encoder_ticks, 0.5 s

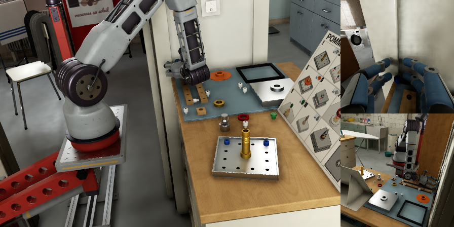R joints -30 49 124 101 77 -82, 588 454 57, -29 94 -20, 95 30 0, 25, tips 18 -21 146, 18 20 146, -18 21 146, -18 -20 146. Torso joints 403. Base. Camera 519 -952 600, 2 87 -48, 99 -8 -11
1705,2601,3454,3199,2925,1111,25,18,-21,146,18,20,146,-18,21,146,-18,-20,146,403,0,0,2048

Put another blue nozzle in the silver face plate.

1703,2617,3449,3205,2923,1097,25,18,-21,147,18,21,146,-18,20,146,-18,-20,147,403,0,0,2048
